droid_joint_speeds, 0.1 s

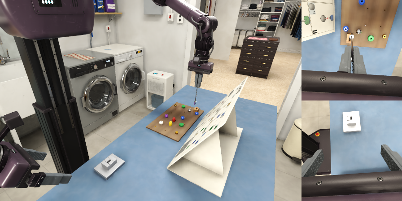R joints -13 51 -4 103 -76 1 4, 326 -222 162, 0 67 -74, 100 0 0, 110. L joints 79 73 -106 84 -64 0 11, 431 475 178, 0 0 -100, -100 0 0, 3. Torso joints 916. Base. Camera 704 -319 510, -52 72 -47, 81 58 0

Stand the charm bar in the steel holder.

[0.00, 0.00, -0.01, -0.01, 0.00, -0.01, -0.01, 0.00, -0.10, -0.01, 0.13, 0.64, -0.05, -0.32, 0.59, 0.97, 0.003, 0.000, 0.000, 0.00]
